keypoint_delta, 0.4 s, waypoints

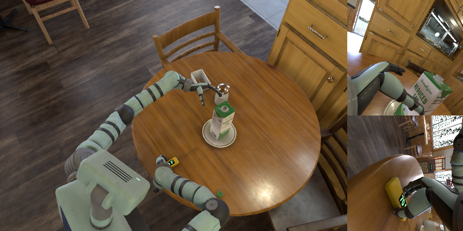R -44 1304 534, 42 86 27, -54 0 84, 34, tips 13 13 105, 20 60 106, 6 60 106. L 162 1124 781, 55 25 -80, -83 0 -56, 81, tips 13 10 103, 18 -89 104, 4 -89 106. Camera 1320, -1 85 52, 100 1 0

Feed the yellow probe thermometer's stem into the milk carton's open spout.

R497493498490501515509501486t501517497i499493498m499491497 L501500501499499499499500499t500500500i500500501m500500500
